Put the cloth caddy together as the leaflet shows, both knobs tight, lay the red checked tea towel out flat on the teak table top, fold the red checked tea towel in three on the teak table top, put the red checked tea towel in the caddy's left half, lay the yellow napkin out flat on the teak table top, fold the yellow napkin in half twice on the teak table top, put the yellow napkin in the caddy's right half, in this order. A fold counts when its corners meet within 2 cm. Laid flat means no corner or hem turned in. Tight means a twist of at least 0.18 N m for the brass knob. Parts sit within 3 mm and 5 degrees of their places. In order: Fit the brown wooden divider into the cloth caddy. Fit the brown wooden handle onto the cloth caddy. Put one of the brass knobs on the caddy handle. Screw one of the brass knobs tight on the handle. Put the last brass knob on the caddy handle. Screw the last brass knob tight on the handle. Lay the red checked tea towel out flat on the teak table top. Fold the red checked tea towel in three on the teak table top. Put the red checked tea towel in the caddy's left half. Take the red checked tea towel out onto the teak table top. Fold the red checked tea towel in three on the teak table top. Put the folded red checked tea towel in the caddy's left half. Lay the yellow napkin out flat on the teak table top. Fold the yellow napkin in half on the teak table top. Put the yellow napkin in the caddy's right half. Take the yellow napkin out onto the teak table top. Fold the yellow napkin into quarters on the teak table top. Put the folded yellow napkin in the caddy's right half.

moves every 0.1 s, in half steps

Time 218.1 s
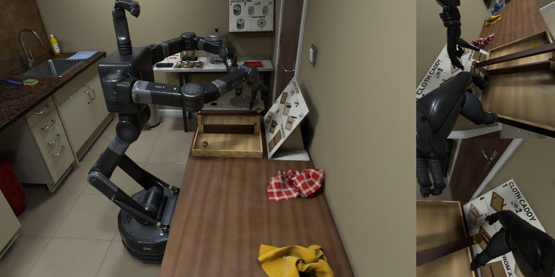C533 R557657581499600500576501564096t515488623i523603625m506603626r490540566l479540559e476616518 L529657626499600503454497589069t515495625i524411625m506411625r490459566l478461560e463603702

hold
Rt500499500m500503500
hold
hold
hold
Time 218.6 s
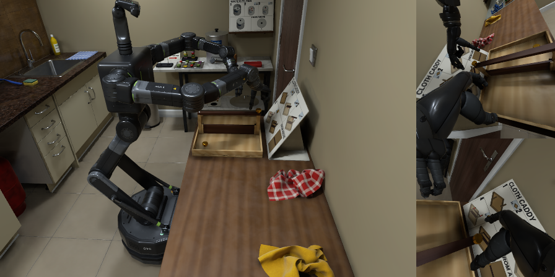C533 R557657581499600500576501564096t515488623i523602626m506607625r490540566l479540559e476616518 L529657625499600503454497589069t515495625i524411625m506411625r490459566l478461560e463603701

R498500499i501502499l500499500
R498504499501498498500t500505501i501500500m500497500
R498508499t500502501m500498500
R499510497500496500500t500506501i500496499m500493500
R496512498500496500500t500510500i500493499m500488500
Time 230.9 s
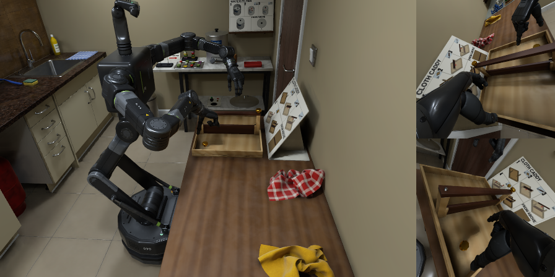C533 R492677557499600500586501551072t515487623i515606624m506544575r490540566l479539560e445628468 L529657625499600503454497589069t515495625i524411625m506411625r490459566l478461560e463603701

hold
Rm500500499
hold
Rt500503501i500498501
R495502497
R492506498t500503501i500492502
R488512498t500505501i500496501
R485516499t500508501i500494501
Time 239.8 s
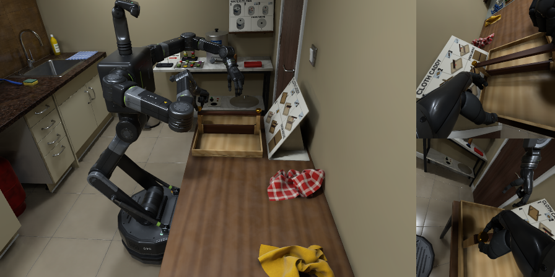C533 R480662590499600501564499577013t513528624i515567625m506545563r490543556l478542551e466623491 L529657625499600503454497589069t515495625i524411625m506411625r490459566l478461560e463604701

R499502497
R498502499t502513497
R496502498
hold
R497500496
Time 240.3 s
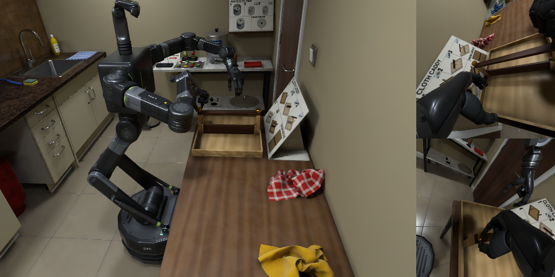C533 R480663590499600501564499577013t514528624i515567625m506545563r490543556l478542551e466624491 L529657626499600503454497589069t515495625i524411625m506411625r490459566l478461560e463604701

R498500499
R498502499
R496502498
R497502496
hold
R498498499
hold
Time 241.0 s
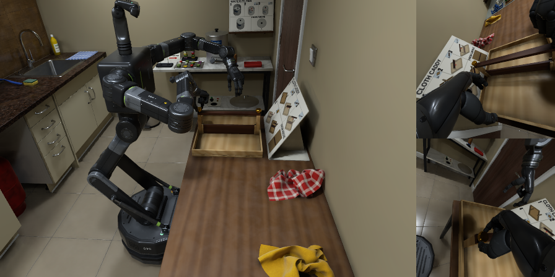C533 R480664590499600501564499577013t514528624i515567625m506545563r490543556l478542551e466624491 L529657626499600503454497589069t515495625i524411625m506411625r490459566l478461560e463604701

hold
R497498496
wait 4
R497500496
hold
R499502497498504499500
R498502499498518499500
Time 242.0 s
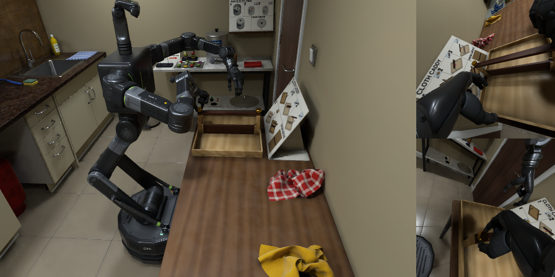C533 R480664590499600501565499576013t514528624i515567625m506545563r490543556l478542551e466624491 L529657626499600503454497589069t515495625i524411625m506411625r490459566l478461560e463603701

R496500498500532500500
R497500496500540500500
R499500497499540502500
R499500497499540502500
R497500496500538500500
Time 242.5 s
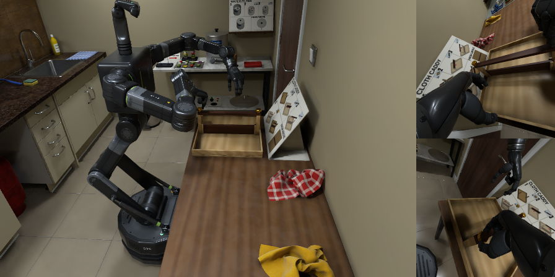C533 R480664590499600501586500551013t514528624i515567625m506545563r490543556l478542551e468626497 L529657626499600503454497589069t515495625i524411625m506411625r490459566l478461560e463604701

R497500496500526500500
hold
hold
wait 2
Rt501508498i501493498m500500501r500500501l500500501
Rt500498500i500502500m500500502
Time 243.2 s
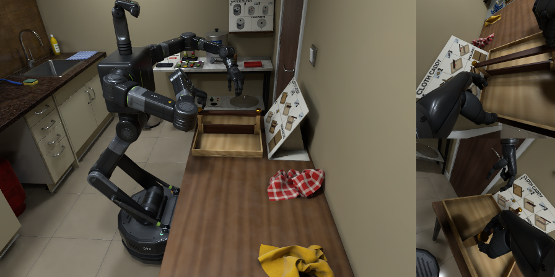C533 R480664589499600502590500544013t515528624i515568625m506545564r490543557l478542551e469627500 L529657625499600503454497589069t515495625i524411625m506411625r490459566l478461560e463603701

Rt499495500i500505500m500500503r500499502l500499502
Rt495496500i505503500r500499502
R498498499t488500500i511499500m500500502r500499502l501499502
Rt484506500i515494500m500500502r500500502
Rt486508500i513492500r500500502l501500502
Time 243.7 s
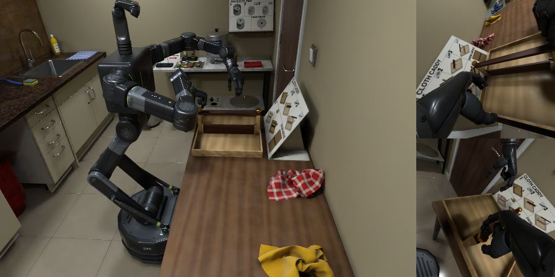C533 R480664589499600501590500544014t501527624i528568625m506544567r490542560l478541554e469627500 L529657625499600503454497589069t515495625i524411625m506411625r490459566l478461560e463603701

Rt494509500i506492500m500500502
Rt503510500i498491499r500500501
Rt508511499i494490498r500500501
Rt510507500i494492498
Rt509505500m500500501
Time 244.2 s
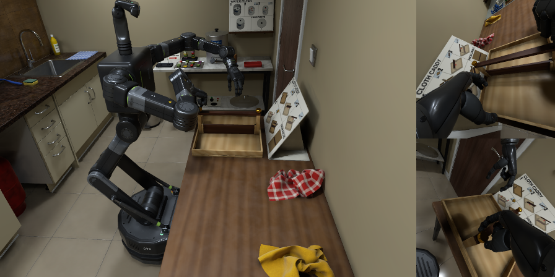C533 R480664589499600501590500544003t500536624i529562626m506544569r490542561l479541555e469627500 L529657626499600503454497589069t515495625i524411625m506411625r490459566l478461560e463604701

Rt509504499i495493497l500500501
Rt510504499i494493497
Rt511504498i493493497
Rt511505498i492493497
Rt512506498i493492497r500500501
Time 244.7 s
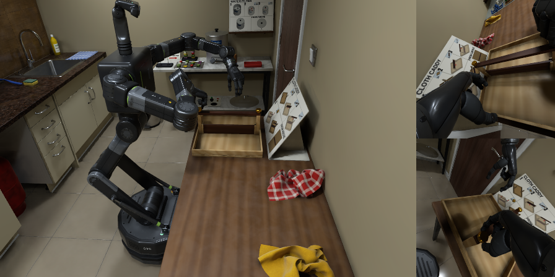C533 R480664589499600501590500544010t506530624i522566626m506544570r490542562l478541556e469627500 L529657625499600503454497589069t515495625i524411625m506411625r490459566l478461560e463603701

Rt511508498i493491497
Rt510509497
Rt505499500i497500500
Rt503497500i499502500
Rt501496500i499504500
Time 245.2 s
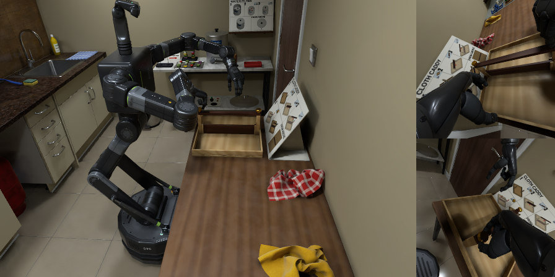C533 R480664589499600501590500544016t514526624i515570626m506544570r490542562l478541556e469627500 L529657625499600503454497589069t515495625i524411625m506411625r490459566l478461560e463603701

Rt498497500i502503500
Rt491499500i508500500
Rt486504500i514496500
Rt485508500i515492500
Rt491509499i509492499
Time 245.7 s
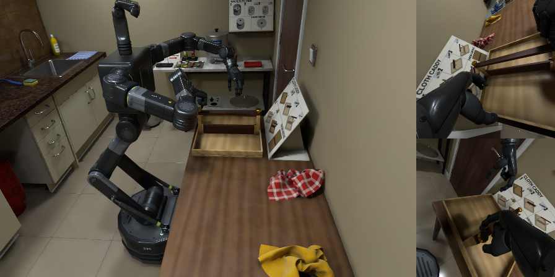C533 R480664589499600501590500544012t499529625i531566626m506544570r490542562l478541556e469627500 L529657625499600503454497589069t515495625i524411625m506411625r490459566l478461560e463603701

Rt499510500i501491499
Rt506510499i495490498
Rt508510499i493490498
Rt509505499i495492498
Ri495493498
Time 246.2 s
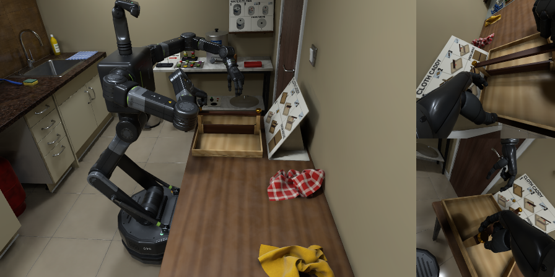C533 R480664590499600501590500544003t500535624i529562626m506544570r490542562l478541556e469627500 L529657626499600503454497589069t515495625i524411625m506411625r490459566l478461560e463604701

Rt510504499i495494497
Rt510505499i493494497
Rt511505498i492494497
Rt512506498i493493497
Rt512507497i494492497
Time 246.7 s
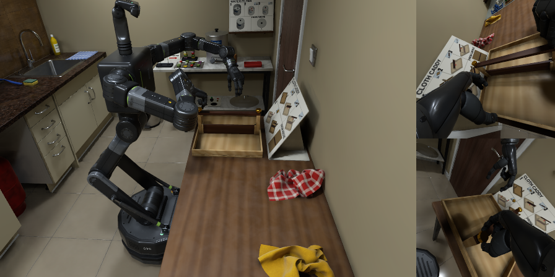C533 R480664589499600501590500544011t508530624i521567625m506544570r490542562l478541556e469627500 L529657625499600503454497589069t515495625i524411625m506411625r490459566l478461560e463603701

Ri495491498
Rt508509498
Rt503498500i497501500
Rt502495500i499504500
Rt500495500i500504500
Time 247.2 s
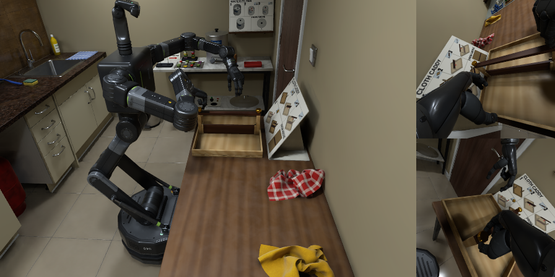C533 R480664589499600501590500544017t514526624i515570626m506544570r490542562l478541556e469627500 L529657625499600503454497589069t515495625i524411625m506411625r490459566l478461560e463603701

Rt495498500i506502500
Rt488502500i512498500
Rt484507500i515493500
Rt488509500i512491500
Rt496509500i504491499
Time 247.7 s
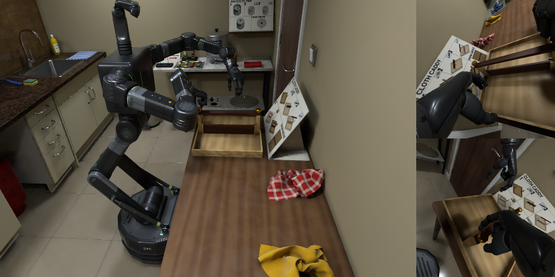C533 R480664589499600501590500544009t497531624i532564626m506544570r490542562l478541556e469627500 L529657625499600503454497589069t515495625i524411625m506411625r490459566l478461560e463603701

Rt504510499i497491498
Rt508511499i494490497
Rt509506500i495492498
Ri495493498
Rt509504499i494494498
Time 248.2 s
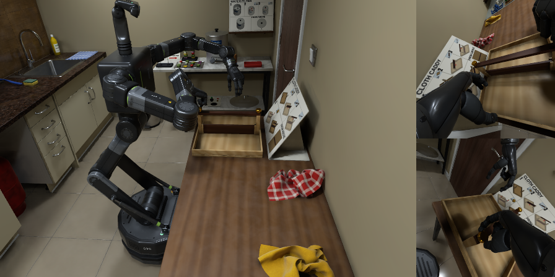C533 R480664589499600501590500544004t501535624i529562625m506544570r490542562l478541556e469627500 L529657626499600503454497589069t515495625i524411625m506411625r490459566l478461560e463603701

Rt509504499i493494498
Rt511505498i493494497
Rt511506498i493493497
Rt511507498i493492497
Rt511508497i494491497
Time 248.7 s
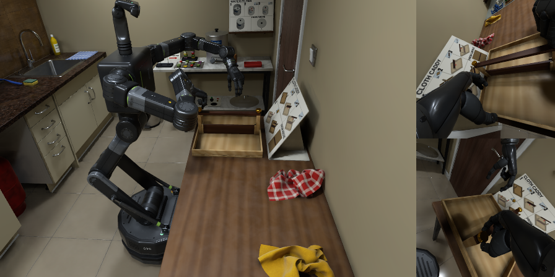C533 R480664589499600501590500544012t509529624i519567625m506544570r490542562l478541556e469627500 L529657626499600503454497589069t515495625i524411625m506411625r490459566l478461560e463603701

Ri495491497
Rt504499500i497501500
Rt502497500i499503500
Rt501495500i500504500
Rt497497500i504503500
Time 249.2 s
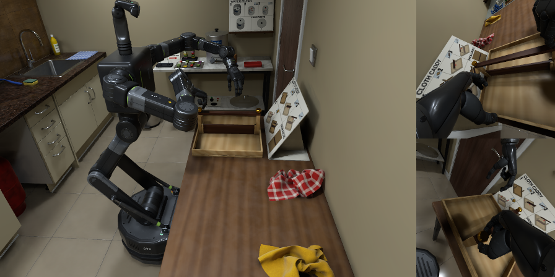C533 R480664589499600501590500544018t514525624i515571625m506544570r490542562l478541556e469627500 L529657625499600503454497589069t515495625i524411625m506411625r490459566l478461560e463603701

Rt490500500i510500500
Rt485505500i515495500
Rt485508500i513492500
Rt492509499i507492499
Rt501510499i499491499
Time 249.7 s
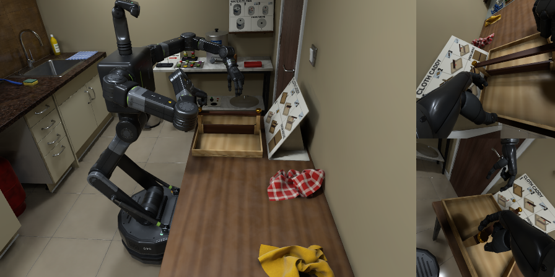C533 R480664589499600501590500544007t497532624i532563625m506544570r490542562l478541556e469627500 L529657625499600503454497589069t515495625i524411625m506411625r490459566l478461560e463604701

Rt508511499i495490498
Rt508509499i494490498
Rt508505500i495493498
Rt509504500i495493498
Rt510504499i494494497
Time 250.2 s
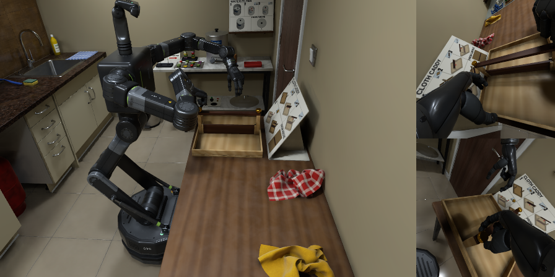C533 R480664590499600501590500544004t501534624i528562626m506544570r490542562l478541556e469627500 L529657626499600503454497589069t515495625i524411625m506411625r490459566l478461560e463603701

Rt511504499i493494497
Rt511505498i492494497
Rt512506498i493493497
Rt511508497i494492497
Rt510509497i495491497
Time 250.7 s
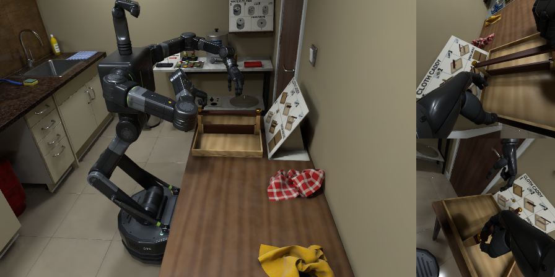C533 R480664589499600501590500544012t510529624i518567625m506544570r490542562l478541556e469627500 L529657625499600503454497589069t515495625i524411625m506411625r490459566l478461560e463603701

Ri497490498
Rt503498500i498502500
Rt501495500i499505500
Rt499496500i502504500
R498498499t493498500i507501500
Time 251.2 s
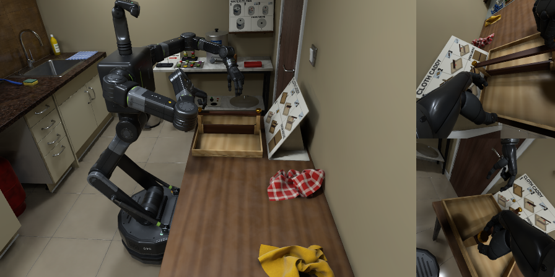C533 R480664589499600501590500544019t513524624i516572625m506544570r490542562l478541556e469627500 L529657626499600503454497589069t515495625i524411625m506411625r490459566l478461560e463603701

Rt487503500i513497500
Rt485507500i515493500
Rt489509500i510492500
Rt498510499i503491499
Rt505511499i496490498
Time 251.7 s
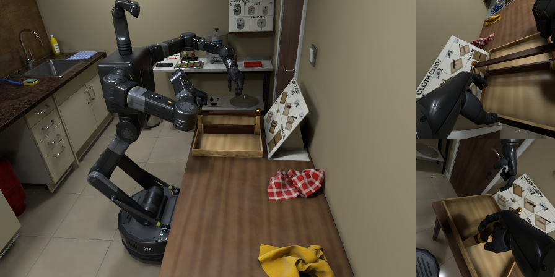C533 R480664589499600501590500544004t498534624i532562625m506544570r490542562l478541556e469627500 L529657625499600503454497589069t515495625i524411625m506411625r490459566l478461560e463604701

Rt509511499i494490498
Rt508505500i494493498
Rt509504500
Ri494494498
Rt510505499i494494498
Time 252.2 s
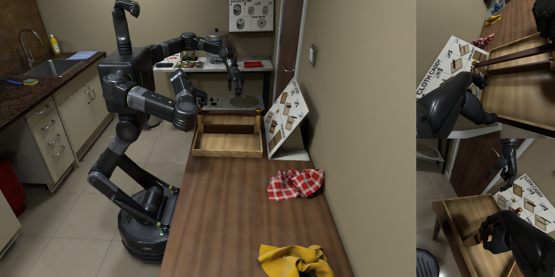C533 R480664590499600501590500544006t502533624i527563626m506544570r490542562l478541556e469627500 L529657626499600503454497589069t515495625i524411625m506411625r490459566l478461560e463603701

Rt511505498i493494497
Rt512506498i493493497
Rt511507497i493492497
Rt510509497i494491497
Rt509510497
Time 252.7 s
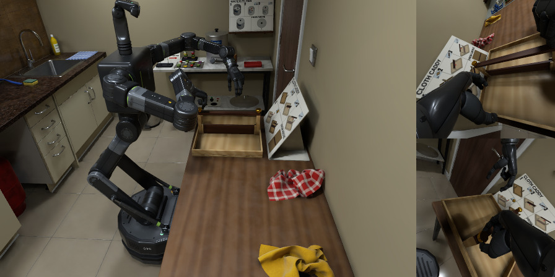C533 R480664589499600501590500544013t511528624i516567625m506544570r490542562l478541556e469627500 L529657625499600503454497589069t515495625i524411625m506411625r490459566l478461560e463603701

Rt504499500i498501500
Rt502496500i499504500
Ri500505500
Rt496498500i505503500
Rt489501500i511499500
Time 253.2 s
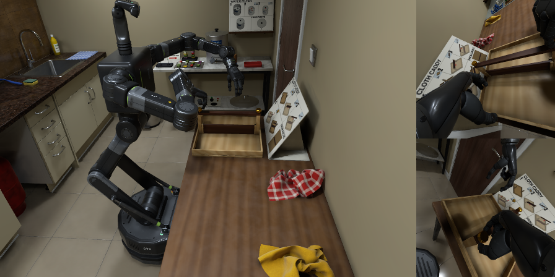C533 R480664589499600501590500544019t512524624i518572625m506544570r490542562l478541556e469627500 L529657626499600503454497589069t515495625i524411625m506411625r490459566l478461560e463603701

Rt484506500i515494500
Rt486508500i513492500
Rt494509500i506492500
Rt503510499i498491499
Rt509511499i494489498
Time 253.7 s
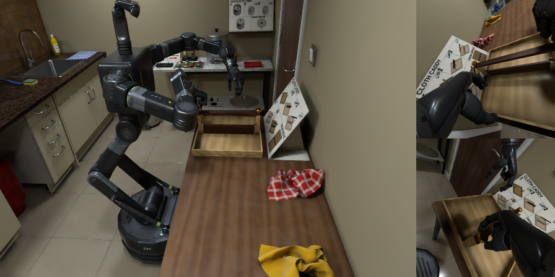C533 R480664589499600501590500544003t499536624i531561625m506544570r490542562l478541556e469627500 L529657626499600503454497589069t515495625i524411625m506411625r490459566l478461560e463604701

Rt509507500i494492498
Rt508505500
Rt509504499i495494497
Rt510505498i494494497
Rt511505498i493494497
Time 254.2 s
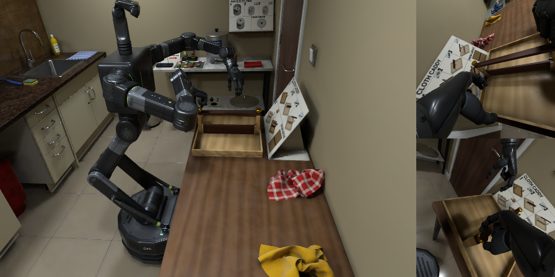C533 R480664589499600501590500544007t503533624i527564625m506544570r490542562l478541556e469627500 L529657626499600503454497589069t515495625i524411625m506411625r490459566l478461560e463603701

Rt511506498i493493497
R496498498t511507498i493493497
Rt511508498i494492498
Rt510509497i495491497
Rt505499500i496500500
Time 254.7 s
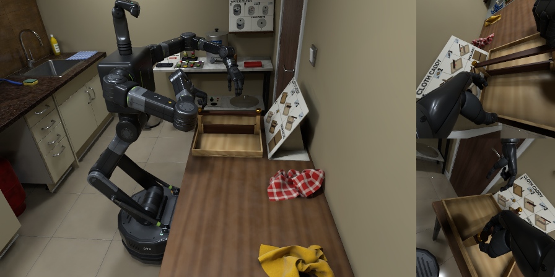C533 R480664589499600501590500544013t513528624i516568625m506544570r490542562l478541556e469627500 L529657625499600503454497589069t515495625i524411625m506411625r490459566l478461560e463603701

Rt503497500i498502500
Rt501496500i499504500
Rt498497500i502503500
Rt491500500i508501500
Rt486504500i514496500
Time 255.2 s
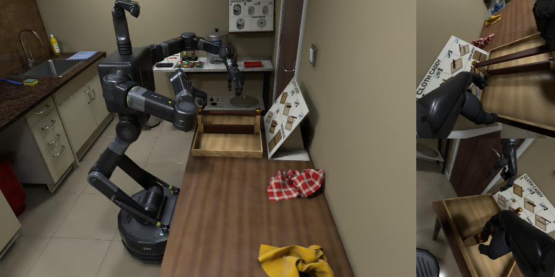C533 R480664589499600501590500544018t509525625i520571625m506544570r490542562l478541556e469627500 L529657626499600503454497589069t515495625i524411625m506411625r490459566l478461560e463603701

Rt485508500i515493500
Rt491509499i509492499
Rt499510499i501491499
Rt506511499i495490498
Rt509510499i494490498
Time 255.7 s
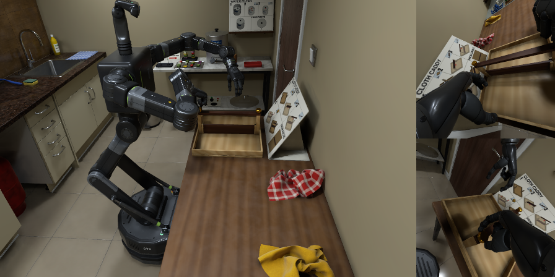C533 R480664590499600501590500544002t499536624i530561625m506544570r490542562l478541556e469627500 L529657626499600503454497589069t515495625i524411625m506411625r490459566l478461560e463604701

Rt509505500i495493498
Ri495493498
Rt509504499i494494497
Rt510504498i493494497
Rt511505498i493493497
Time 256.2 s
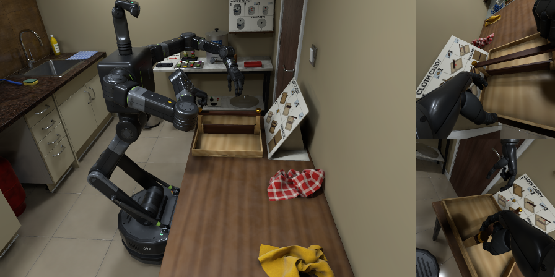C533 R480664590499600501590500544008t504532624i525565625m506544570r490542562l478541556e469627500 L529657626499600503454497589069t515495625i524411625m506411625r490459566l478461560e463603701

Rt512506498i493493498
Rt511507498i493492498
Rt510509498
Rt508510497i496491497
Rt503498500i498501500
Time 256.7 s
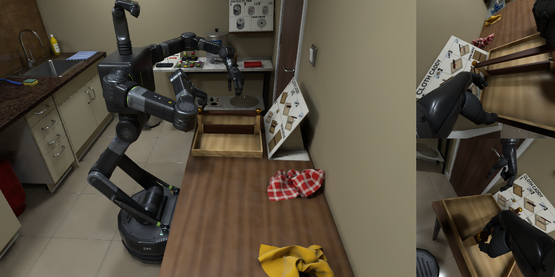C533 R480664589499600501590500544013t513528624i515568625m506544570r490542562l478541556e469627500 L529657625499600503454497589069t515495625i524411625m506411625r490459566l478461560e463603701

Rt502496500i499504500
Rt500496500i501504500
Rt494498500i506502500
Rt487502500i512498500
Rt484507500i515494500
